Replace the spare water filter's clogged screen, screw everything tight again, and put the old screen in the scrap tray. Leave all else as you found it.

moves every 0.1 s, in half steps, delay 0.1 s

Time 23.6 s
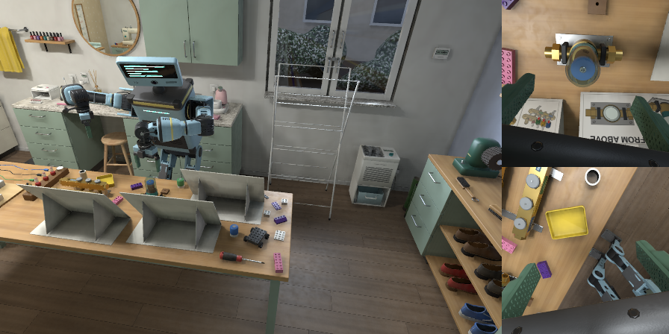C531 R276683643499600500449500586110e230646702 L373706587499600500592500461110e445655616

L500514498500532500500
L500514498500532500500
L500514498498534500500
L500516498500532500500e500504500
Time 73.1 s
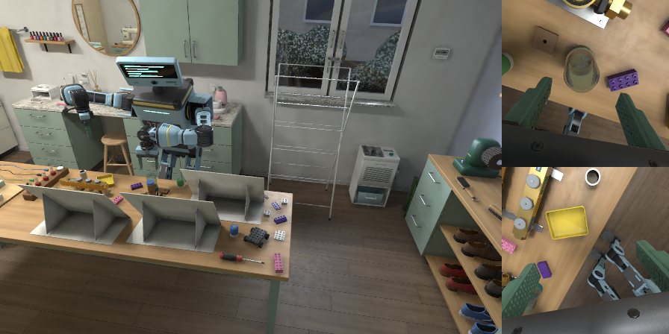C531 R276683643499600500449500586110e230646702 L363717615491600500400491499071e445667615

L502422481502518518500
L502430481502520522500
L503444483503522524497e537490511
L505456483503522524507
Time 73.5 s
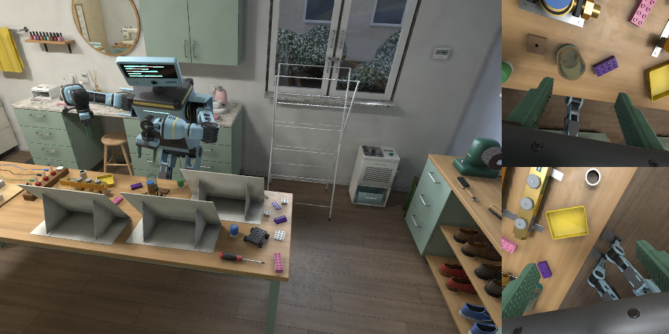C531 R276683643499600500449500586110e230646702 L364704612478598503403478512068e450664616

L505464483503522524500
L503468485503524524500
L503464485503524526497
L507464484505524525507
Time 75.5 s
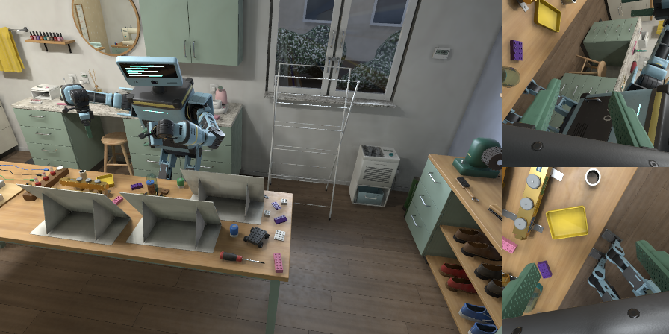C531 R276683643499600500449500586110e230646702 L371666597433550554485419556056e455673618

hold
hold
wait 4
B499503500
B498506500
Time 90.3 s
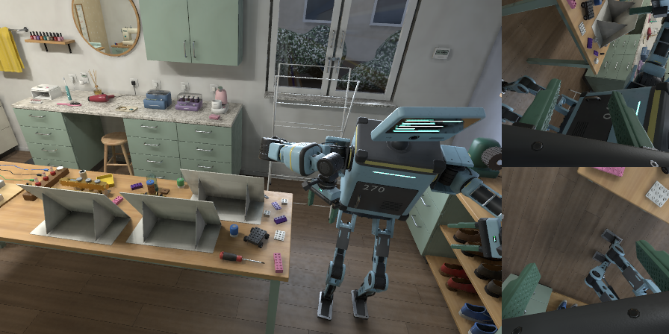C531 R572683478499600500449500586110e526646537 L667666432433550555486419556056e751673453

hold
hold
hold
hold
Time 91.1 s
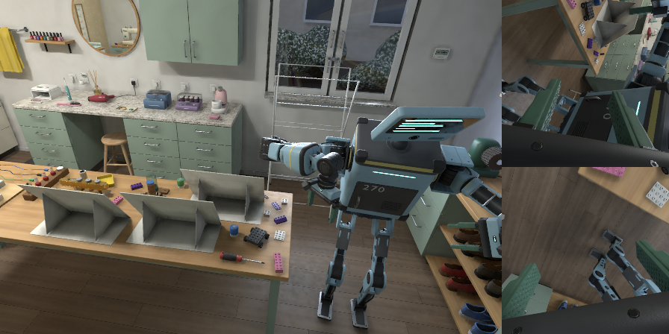C531 R572683478499600500449500586110e525646537 L666666432433550555486419556056e750673453

R444520505500514500500
R432524508500516500496
R424524509500518500500
R420524508500518500496
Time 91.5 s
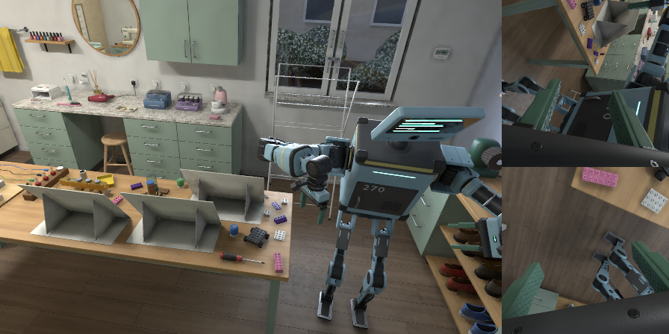C531 R561687479499600500457500590101e523650544 L666666432433550555486419556056e750673453

R418528507500518500500
R419530504500518500496
R420530506500520500500
R420530508500520500496e494510532
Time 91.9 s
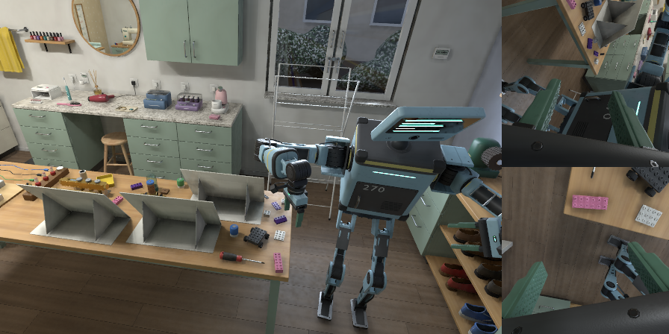C531 R542694481500600500471500596093e520657554 L666666432433550555486419556056e750673453

R420532508500518502500
R424530507500518502496
R424534507500520500500
R424536505498520500497
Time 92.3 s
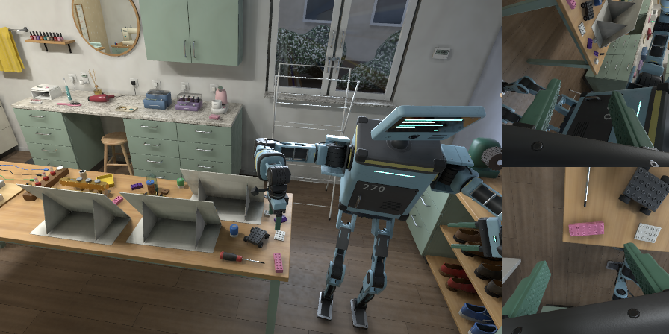C531 R527700483500600501484499599085e519658558 L666666432433550555486419556056e750672453

R434548505500518500500
R446560505500516502497
R458570505500518502500
R464574505498518500497
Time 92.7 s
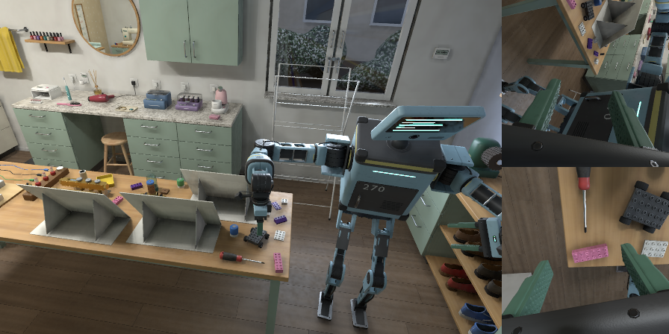C531 R512710484500600501497499600079e519661560 L666666432433550555486419556056e750672453

R470566504498514500500
R475558505500512500500
R482544502500510500500
R486532501500508500500
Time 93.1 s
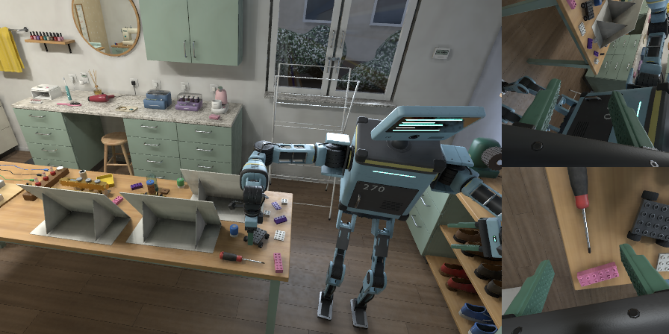C531 R506724485500600500509500600076e519664561 L666666432433550555486419556056e750672453

R494516499
R498504500500500500503
hold
R500500500498500502497
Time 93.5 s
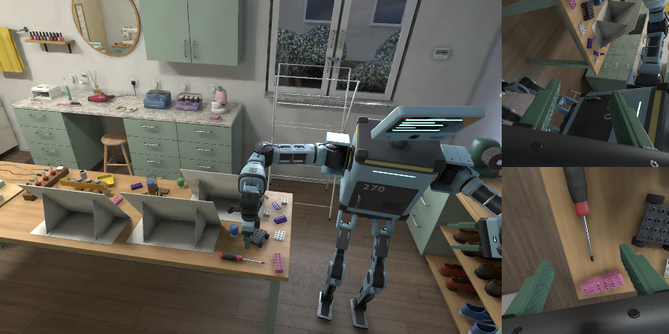C531 R504729485500600500512499599078e519665560 L666666432433550555486419556056e750672453

R500500500
R500500500500500500500
hold
hold
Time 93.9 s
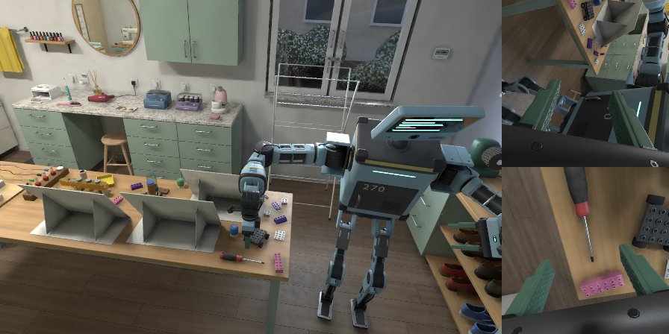C531 R504728485500600500512500599075e519665561 L666666432433550555486419556056e750672453

hold
Re498486498
hold
Re500482498
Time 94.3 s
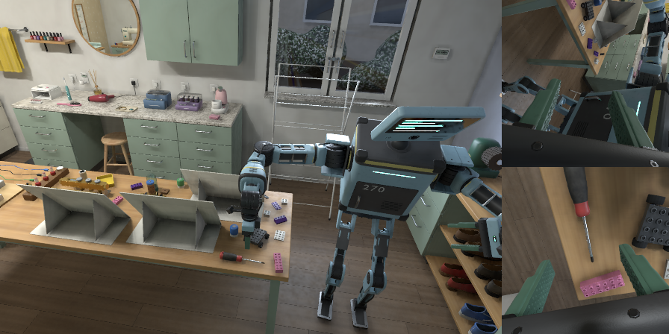C531 R504729485500600500512500599075e519664560 L666667432433550555485419556056e750673453

hold
Re501480496 Le500500500
hold
Re502480498 Le500500500
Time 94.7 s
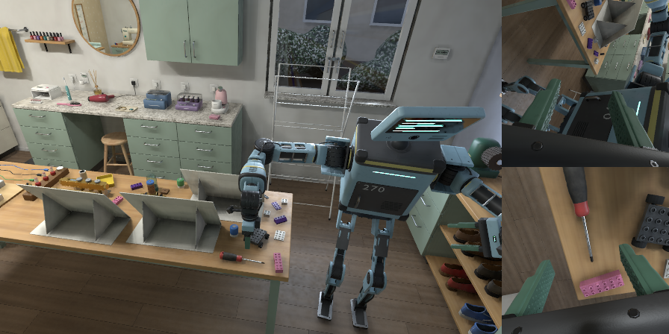C531 R504729485500600500512500599075e519661560 L666666432433550555486419556056e750673453

hold
Re503478493 Le500500500
hold
hold
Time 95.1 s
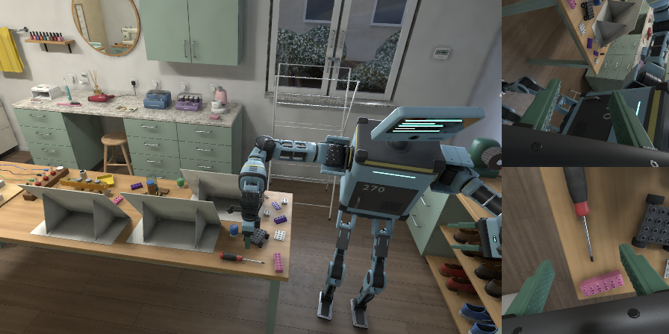C531 R504728485500600500512500599075e520656559 L666666432433550555486419556056e750673453

hold
hold
R494512501500502500497
R488526502500502500490
R482536504500502500496e497516495
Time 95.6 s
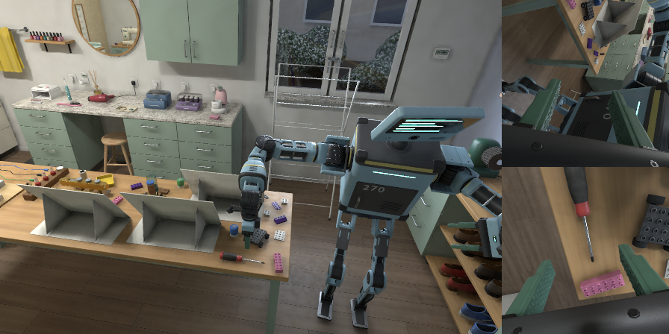C531 R503729485500600500512500599072e520656559 L666666432433550555486419556056e750673453

R480542504500502500500
R479548506500504500495e498524492 Le498502498
R478548502500504500490
R479554506e502522487
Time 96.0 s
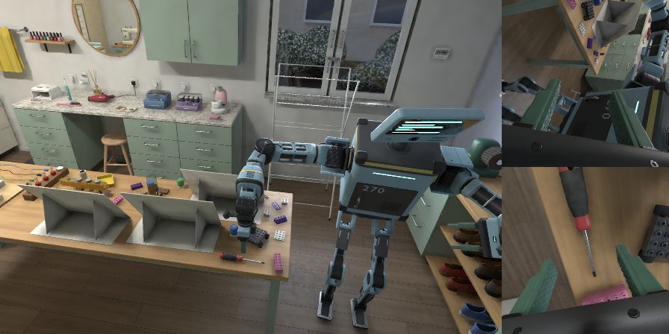C531 R499738486500600500514500599063e519660557 L666666432433550555486419556056e750673453

R480552504498502500497
R483554506e500524490
R489552504
R492546502
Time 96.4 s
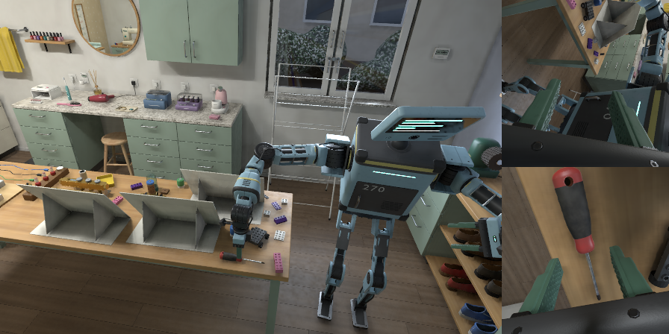C531 R495750487500600500516500599055e519664554 L666666432433550555486419556056e750673453

R496540499500500500497
R498532500
R498520500
R500510500
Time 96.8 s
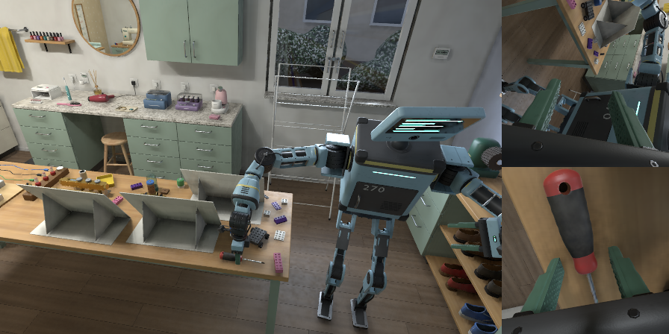C531 R494759487501600500516500599052e520667550 L666666432433550555486419556056e750673453

hold
R500500500
hold
R498500498500500500488
R497500495
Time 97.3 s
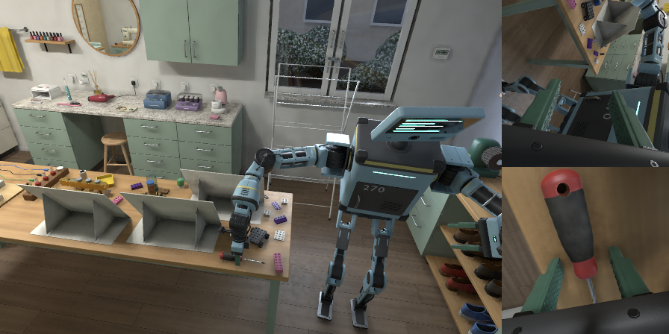C531 R494760487500600500516500599052e520668550 L666666432433550555486419556056e750673453

R496500493
R499500494
hold
hold
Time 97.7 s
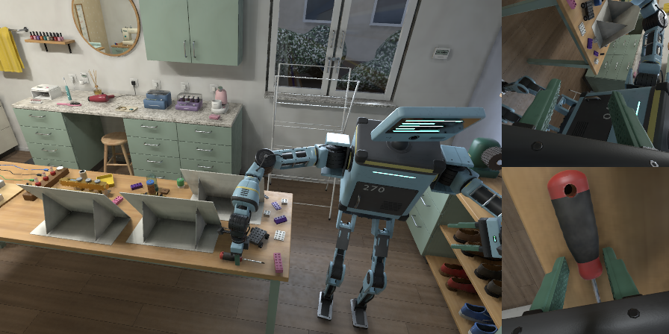C531 R494760486500600500516500599040e520668548 L666666432433550555486419556056e750673453

R500500500500500500460
hold
hold
hold
hold
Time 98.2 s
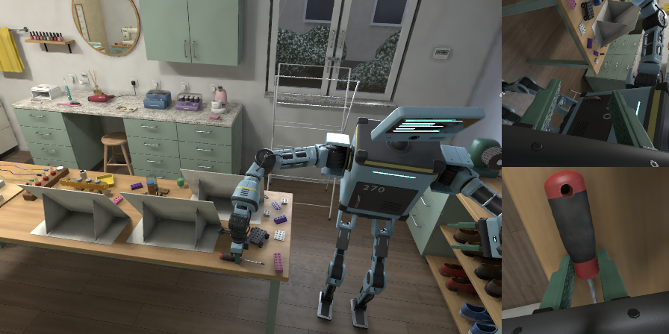C531 R494760486501600500516500599026e520668548 L666666432433550555486419556056e750673453

hold
R500490500
R502478500
R506466499
R508460498
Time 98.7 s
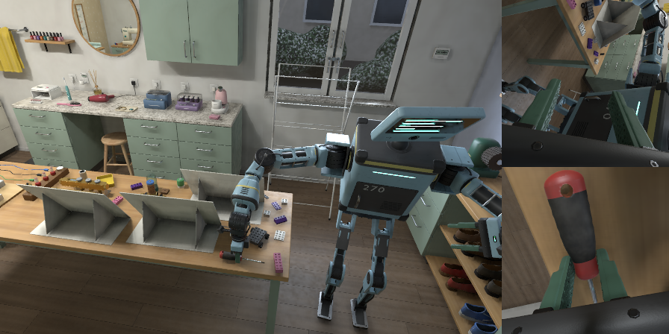C531 R494757486500600500516500599026e520667550 L666666432433550555486419556056e750673453

R505456497
R505458497
R506460499
R508464498
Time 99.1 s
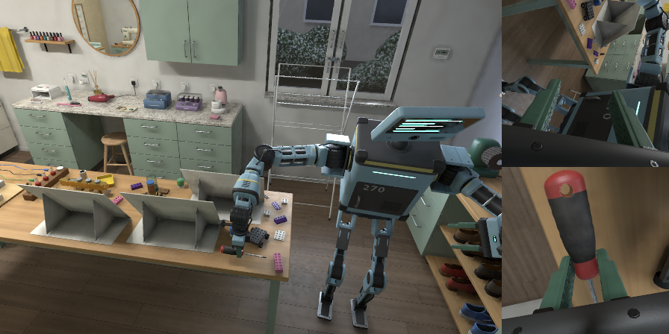C531 R495748485500600500516500599026e519665553 L666666432433550555486419556056e750673453

R506472499
R504482499
R500492500
hold
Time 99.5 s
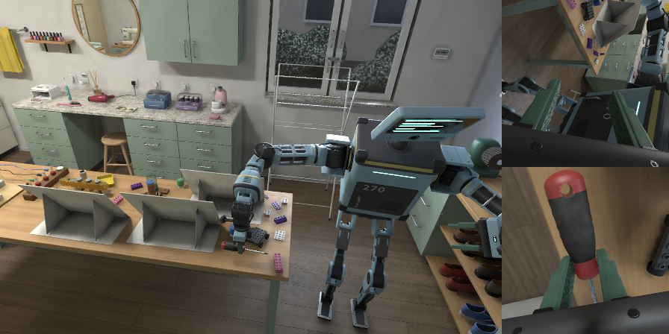C531 R496743485500600500516500599026e519664555 L666666432433550555486419556056e750673453

hold
hold
R514482497
R525464495
R539448490
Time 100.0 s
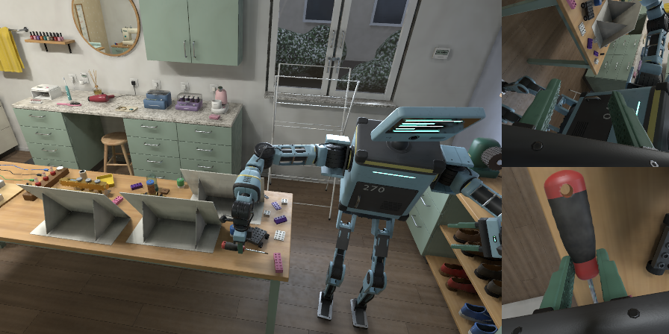C531 R497741485501600500516500599026e519664555 L666666432433550555486419556056e750673453

R547438488
R551430490
R551428492
R553432491
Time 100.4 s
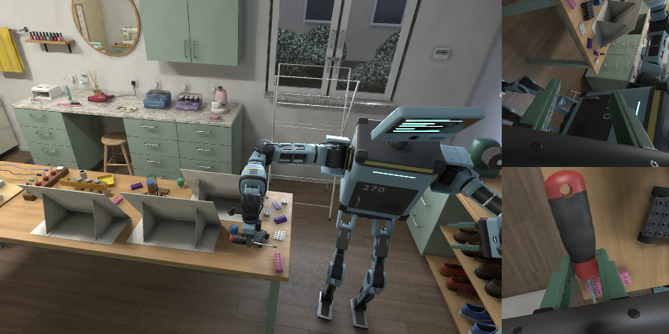C531 R508727483500600500516500599026e519661559 L666666432433550555486419556056e750673453

R553440491500498500500
R553452489500486502500
R551466490498474502500
R551474492499468504500
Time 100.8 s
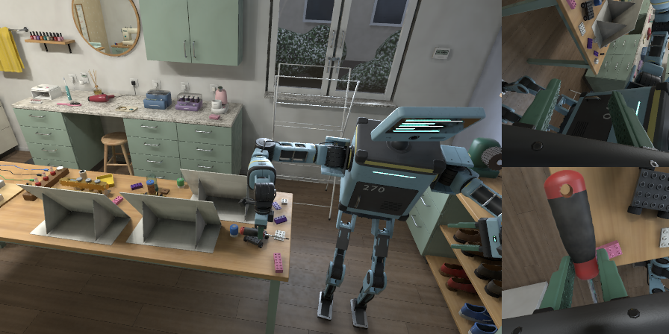C531 R518716481499600500512500599026e519659558 L666666432433550555486419556056e750673453

R552480493499466504500e501486494
R553478491499466504500
R553478489496466503500
R551480490498466502500
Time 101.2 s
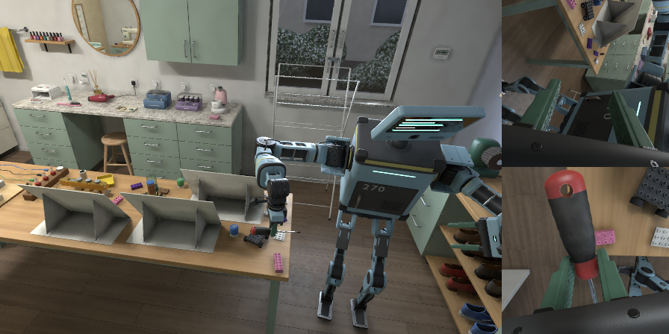C531 R529710479496600498487502599026e520656557 L666666433433550555486419557056e750672453

R549478490499466504500
R547480492499468504500
R549482492496466503500
R551482492496466503500e505482485 Le502500500
